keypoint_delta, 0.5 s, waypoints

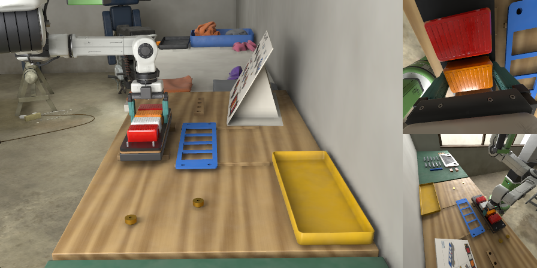R -177 466 1416, 0 100 0, 100 0 -1, 93. Base. Camera 533, -1 35 94, 100 3 0

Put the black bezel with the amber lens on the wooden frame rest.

R499500500515501501488500500 B500500500
